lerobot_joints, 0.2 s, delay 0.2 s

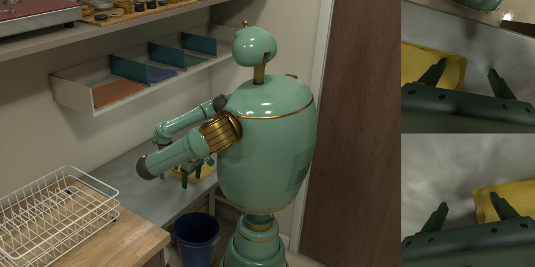R joints 70 -4 -93 57 103 -94 -90, 451 47 885, -9 -1 -100, 2 -100 0, 86. L joints 58 21 -93 110 80 -106 125, 328 38 881, 10 0 -99, -2 100 0, 86. Torso joints 419. Base. Camera -612 1167 1919, 54 -69 -48, -79 -61 -1
{"right_j1.pos": 69.5, "right_j2.pos": -4.3, "right_j3.pos": -93.3, "right_j4.pos": 56.9, "right_j5.pos": 103.0, "right_j6.pos": -94.1, "right_j7.pos": -89.6, "right_grip.pos": 78, "left_j1.pos": 57.6, "left_j2.pos": 20.7, "left_j3.pos": -93.0, "left_j4.pos": 109.7, "left_j5.pos": 80.3, "left_j6.pos": -105.5, "left_j7.pos": 125.5, "left_grip.pos": 78, "t1.pos": 418.9, "forward.pos": 0.0, "left.pos": 0.0, "turn_left.pos": 0.0}

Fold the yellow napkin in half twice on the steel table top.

{"right_j1.pos": 69.1, "right_j2.pos": -8.2, "right_j3.pos": -92.7, "right_j4.pos": 52.2, "right_j5.pos": 102.4, "right_j6.pos": -93.6, "right_j7.pos": -90.6, "right_grip.pos": 78, "left_j1.pos": 57.4, "left_j2.pos": 23.6, "left_j3.pos": -92.9, "left_j4.pos": 111.8, "left_j5.pos": 79.7, "left_j6.pos": -104.9, "left_j7.pos": 124.5, "left_grip.pos": 78, "t1.pos": 419.0, "forward.pos": 0.0, "left.pos": 0.2, "turn_left.pos": 0.0}
